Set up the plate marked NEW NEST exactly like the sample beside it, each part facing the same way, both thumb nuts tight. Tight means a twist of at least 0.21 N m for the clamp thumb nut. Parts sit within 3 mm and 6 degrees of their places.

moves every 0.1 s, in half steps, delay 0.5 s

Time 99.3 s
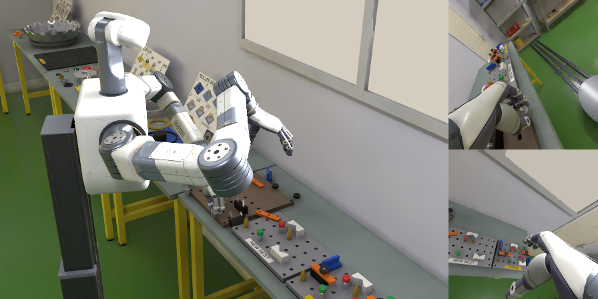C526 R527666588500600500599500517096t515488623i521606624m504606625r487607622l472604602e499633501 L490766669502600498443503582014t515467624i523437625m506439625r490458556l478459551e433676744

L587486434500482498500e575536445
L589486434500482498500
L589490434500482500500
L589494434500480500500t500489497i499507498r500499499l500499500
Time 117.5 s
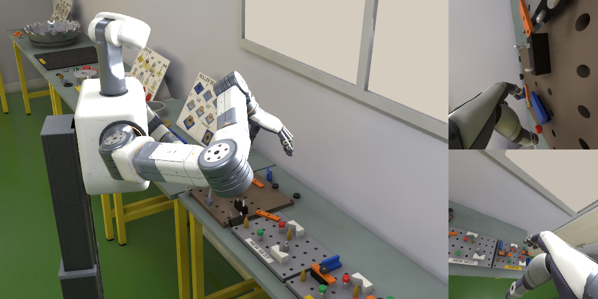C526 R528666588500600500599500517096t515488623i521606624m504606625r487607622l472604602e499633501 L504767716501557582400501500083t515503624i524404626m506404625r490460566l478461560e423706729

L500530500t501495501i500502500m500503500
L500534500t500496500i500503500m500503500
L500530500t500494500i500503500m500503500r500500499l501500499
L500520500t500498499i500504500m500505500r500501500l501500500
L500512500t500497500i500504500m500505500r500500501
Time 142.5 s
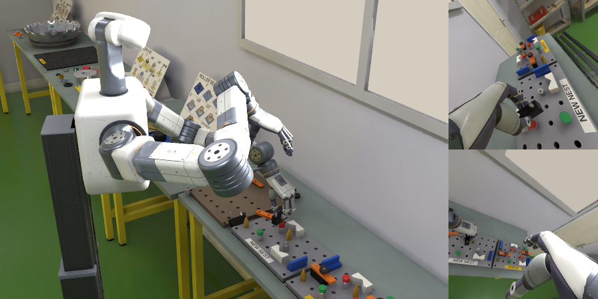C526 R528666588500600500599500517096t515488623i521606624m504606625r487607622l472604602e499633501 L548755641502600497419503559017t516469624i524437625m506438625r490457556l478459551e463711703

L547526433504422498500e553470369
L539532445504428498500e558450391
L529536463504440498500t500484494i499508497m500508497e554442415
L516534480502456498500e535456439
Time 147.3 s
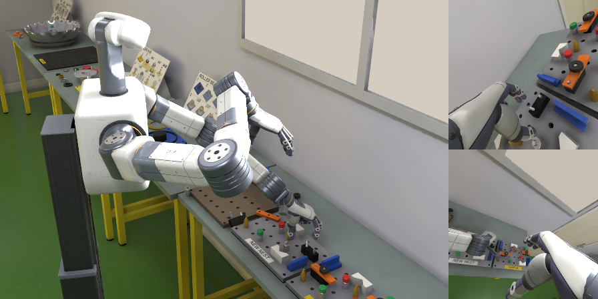C526 R528666588500600500599500517096t515488623i521606624m504606625r487607622l472604602e499633501 L560759622504600505400504502072t515496625i524410626m507409626r490460566l478461559e485694689

L445496551506576496500
L447498547504572494500
L453498543502566496500
L457498539502560496500e501424528
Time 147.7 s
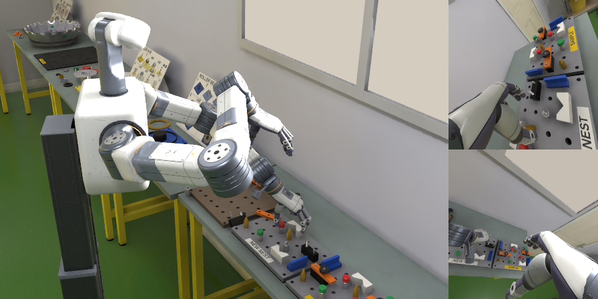C526 R528666588500600500599500517096t515488623i521606624m504606625r487607622l472604602e499633501 L550757631508599508413503549075t515498624i524409625m507408626r490460566l478461559e480686708

L463498537502556494500e493446526
L465498537502552494500e471494531
L463500535500552494500e451538535
L455500541500560494500e445546535
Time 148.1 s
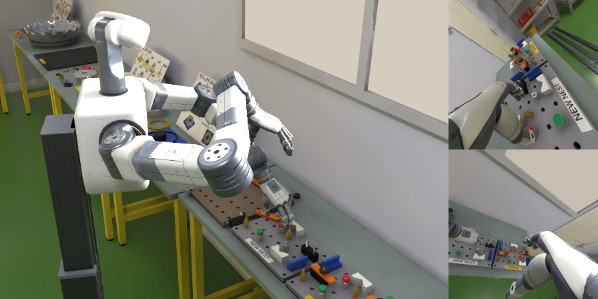C526 R528666588500600500599500517096t515488623i521606624m504606625r487607622l472604602e499633501 L541756639514599507441502581075t515498624i524409625m507408626r490460566l478461559e477677717

L449500549500570492500
L447500553498576492500
L449502551498574492500
L449508551498574492500
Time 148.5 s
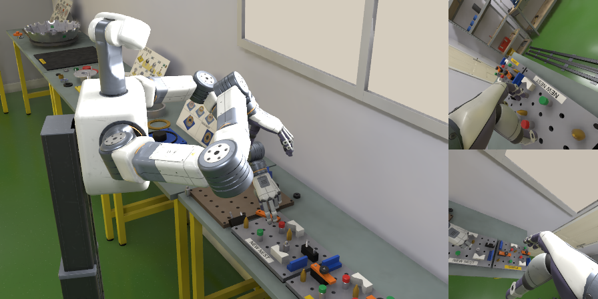C526 R528666588500600500599500517096t515488623i521606624m504606625r487607622l472604602e499633501 L533756647520598502479502598075t515498624i524409625m507408626r490460566l478461559e472670725

L449510551496576492500e486506508
L449518551496576492500e494504502
L455522549496574494500e502506496
L463532539496564496500e510512488
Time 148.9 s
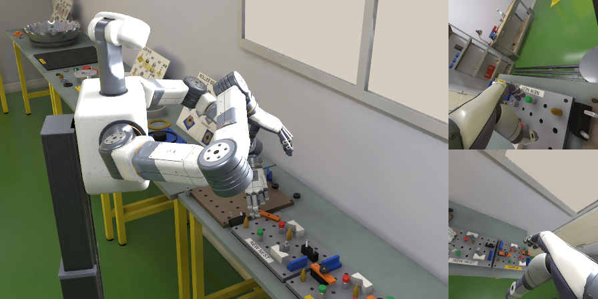C526 R527666588500600500599500517096t515488623i521606624m504606625r487607622l472604602e499633501 L524755654524597493518502598075t515498624i524409625m507408626r490460566l478461559e465675730

L476534526496552496500
L488532512498534498500
L498522506500518498500
L500514502502508500500
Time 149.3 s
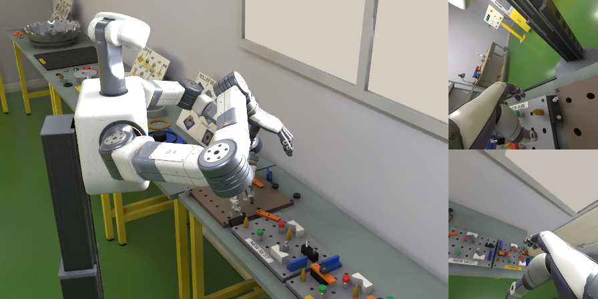C526 R528666588500600500599500517096t515488623i521606624m504606625r487607622l472604602e499633501 L513757664522595478566502575075t515498624i524409625m507408626r490460566l478461559e461678731

hold
hold
hold
hold
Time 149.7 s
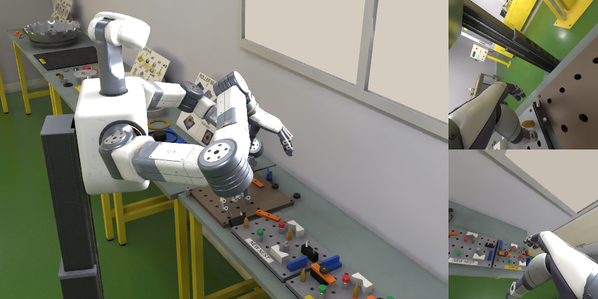C526 R528666588500600500599500517096t515488623i521606624m504606625r487607622l472604602e499633501 L508763669516594469586502551075t515498624i524409625m507408626r490460566l478461559e463680729

L502520498
L504538498502498500500
L502548498
L502542498t500495500i500506500m500505500
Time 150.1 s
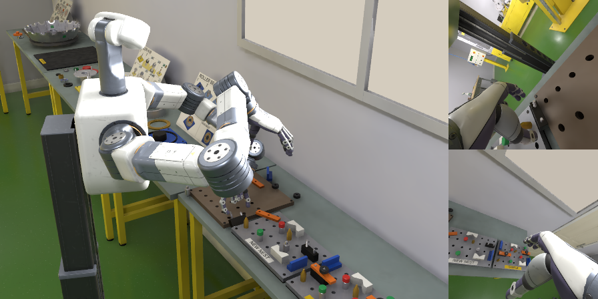C526 R528666588500600500599500517096t515488623i521606624m504606625r487607622l472604602e499633501 L508764669516594469587502549075t515498624i524409625m507408626r490460566l478461559e463681728

L500530500
L500520500t500495500i500506500m500505500
L500510500t500495500i500501500m500505500
L500508500m500505500
Lt500501500i500501500m499500500
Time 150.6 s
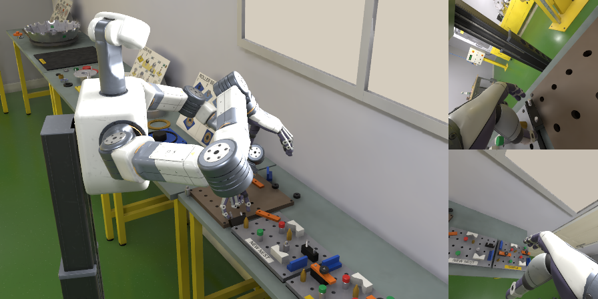C526 R528666588500600500599500517096t515488623i521606624m504606625r487607622l472604602e499633501 L509771669516594470587501550075t515498624i524409625m507408626r490460566l478461559e464685725

Lt500493500i499505500m499503499r500499499
Lt501485499i499509500m500507499r500500497l501500497
Lt501479498i499512500m500511498
Lr500500497
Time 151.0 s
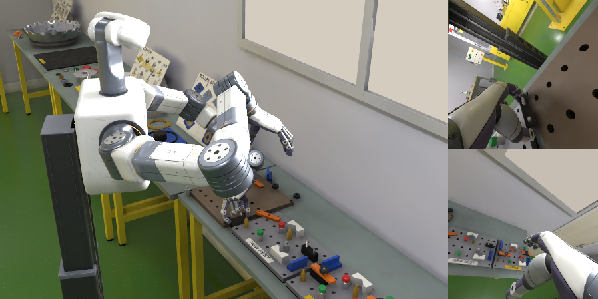C526 R527666588500600500599500517096t515488623i521606624m504606625r487607622l472604602e499633501 L509775668516594470587501550064t515492624i524413625m507414626r490460566l478461559e465686724

Lt501479497i499513499m500512498r500500497l501500498
Ll501500498
L500498502t501479498r500500497l500500498
L500494502
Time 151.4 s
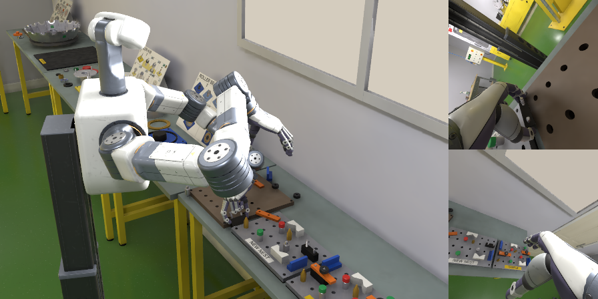C526 R528666588500600500599500517096t515488623i521606624m504606625r487607622l472604602e499633501 L509775668516594470587501550062t515491624i523414625m506414625r490460564l479461558e465687724

L498490506r500499497l500500498
L496486506e498484510
L494482508
L494482506i500511499m500510498r499499499l500499499
L496478506
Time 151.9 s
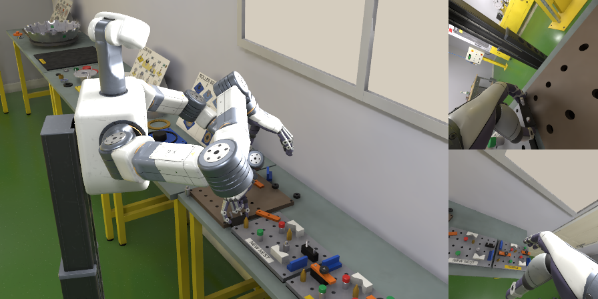C526 R528666588500600500599500517096t515488623i521606624m504606625r487607622l472604602e499633501 L509775668516594470587501550061t515491624i523415625m506415625r490460560l479461554e465687724

L498476502500498500500
L500470500504488502500r500499499l500499499
L502462496510474506500
L506452494518458512500
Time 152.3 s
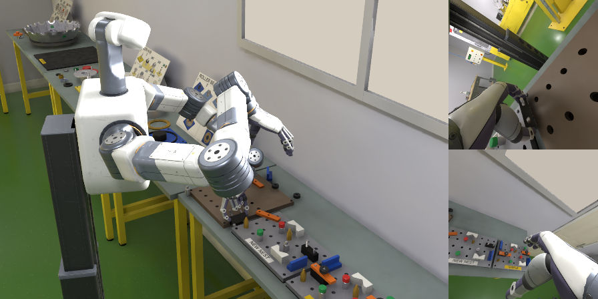C526 R528666588500600500599500517096t515488623i521606624m504606625r487607622l472604602e499633501 L508772670516594470587501550061t515491624i524416625m507415625r490459557l479460553e464684726

L510444490520446518500r500498499l500499499
L516444486520438522500e504464512
L526448483518436524500e512466504
L538456479517436526500e524474492
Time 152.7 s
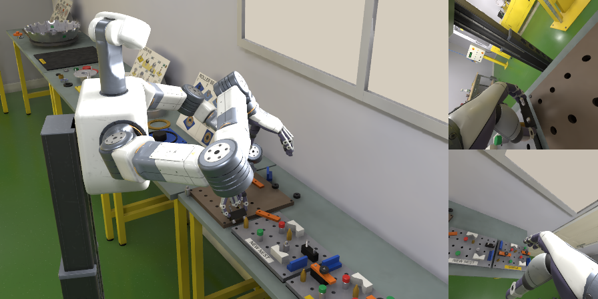C526 R528666588500600500599500517096t515488623i521606624m504606625r487607622l472604602e499633501 L508767670516595474583501556061t515491624i524416625m507415625r490458556l478459552e462681729

L548466475513436528500e530484483
L555480473511436528500e532494477
L557492473507436530500e537500471
L557504473503436530500e537508467
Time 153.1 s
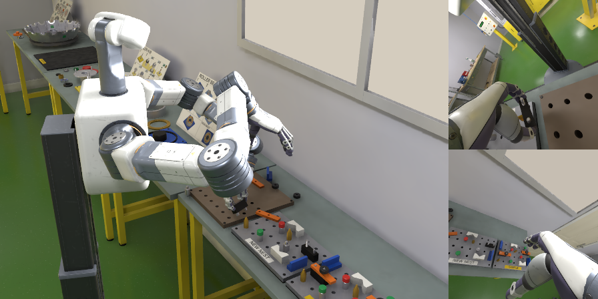C526 R528666588500600500599500517096t515488623i521606624m504606625r487607622l472604602e499633501 L511758669509599492555501583061t515491624i524416625m507415625r490457556l478458551e463675731

L554514477501436530500
L548528479497436530500
L538540485493438530500
L526544493491442526500t503478498i498511500
